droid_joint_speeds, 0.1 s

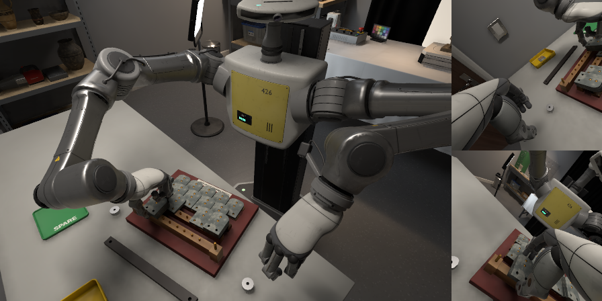R joints 108 24 -112 55 -30 108 33, 571 -8 75, -7 -1 -100, -99 -14 7, 52, tips 13 16 134, 26 85 135, 7 85 135, -11 44 64. L joints 128 101 -122 139 78 -51 53, 527 330 127, 0 0 -100, -97 23 0, 35, tips 14 -25 134, 25 -76 135, 7 -77 135, -11 -43 71. Torso joints 555. Base. Camera 772 408 589, -58 -50 -64, -63 78 -4

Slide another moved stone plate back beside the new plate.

[0.01, 0.01, 0.01, 0.00, 0.00, 0.01, 0.01, 0.64, 0.000, 0.000, 0.000, 0.000, 0.000, 0.000, 0.000, 0.000, 0.000, 0.000, 0.000, 0.000, 0.00, 0.00, 0.00, 0.00, 0.00, 0.00, 0.00, 0.65, 0.000, 0.000, 0.000, 0.000, 0.000, 0.000, 0.000, 0.000, 0.000, 0.000, 0.000, 0.000, 0.000, 0.000, 0.000, 0.00]
